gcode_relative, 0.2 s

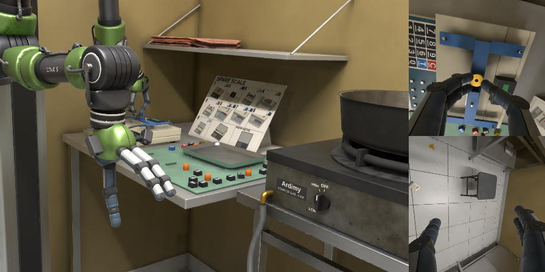R 335 -398 148, 48 -34 -81, 66 -47 58, 126, tips 0 -75 146, 12 74 147, -12 74 147. L 63 726 111, -1 0 -100, 65 76 -1, 13, tips 0 16 145, 12 -15 146, -12 -15 147. Base. Camera 498 -1076 423, -8 97 -21, 99 9 5

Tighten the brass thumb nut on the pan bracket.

T1 G91 G1 X-0.2 Y-0.4 Z-0.1
T2 G91 G1 X-0.5 Y-0.9 Z0.0 A0.0 B0.1 C-24.9 S0.0
T2 M100 (thumb) 0.0 -4.5 -2.9
T2 M100 (index) 0.0 2.8 -0.6
T2 M100 (middle) 0.0 2.7 -1.5
